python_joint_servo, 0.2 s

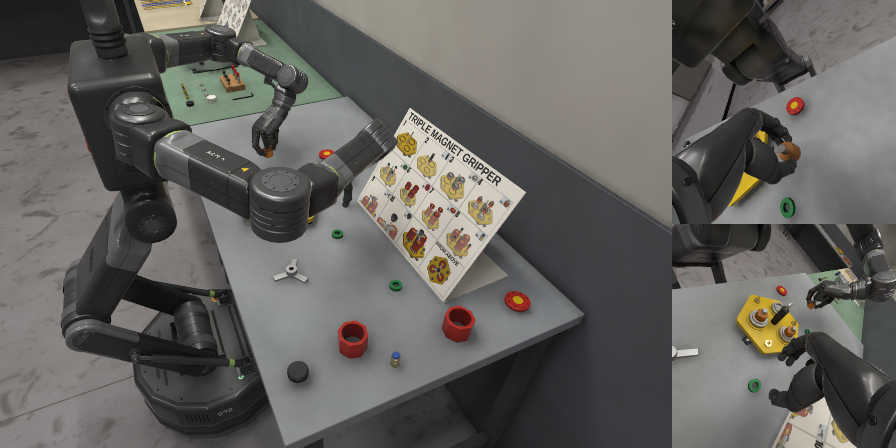R joints 83 60 -88 95 122 -77 -80, 406 -247 949, 0 0 -100, -34 94 0, 46, tips 15 16 124, 24 77 126, 6 77 125, -10 40 66, -21 39 59. L joints 81 36 -93 100 116 -88 -100, 334 120 905, 0 0 -100, 94 33 0, 24, tips 15 -26 124, 24 -65 126, 6 -65 125, -10 -41 57, -22 -41 52. Torso joints 316. Base. Camera 59 -1040 1597, 30 70 -65, 92 -40 0
right.servo_j([1.447, 1.051, -1.528, 1.662, 2.128, -1.342, -1.404])
right.gripper.move(0.046)
right.move_thumb(0.015, 0.016, 0.124)
right.move_index(0.024, 0.077, 0.126)
right.move_middle(0.006, 0.077, 0.125)
right.move_ring(-0.010, 0.040, 0.066)
right.move_little(-0.021, 0.039, 0.059)
left.servo_j([1.409, 0.635, -1.619, 1.740, 2.032, -1.536, -1.742])
left.gripper.move(0.024)
left.move_thumb(0.015, -0.026, 0.124)
left.move_index(0.024, -0.065, 0.126)
left.move_middle(0.006, -0.065, 0.125)
left.move_ring(-0.010, -0.041, 0.057)
left.move_little(-0.022, -0.041, 0.052)
torso.move(0.316)
base.move(0.000, 0.000, 0.000)

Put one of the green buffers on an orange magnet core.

right.servo_j([1.432, 1.125, -1.524, 1.571, 2.142, -1.343, -1.435])
right.move_index(0.024, 0.078, 0.126)
left.servo_j([1.426, 0.529, -1.614, 1.754, 2.043, -1.542, -1.695])
left.gripper.move(0.009)
left.move_thumb(0.016, -0.047, 0.118)
left.move_index(0.022, -0.054, 0.123)
left.move_middle(0.006, -0.056, 0.122)
left.move_ring(-0.010, -0.042, 0.056)
left.move_little(-0.021, -0.041, 0.051)
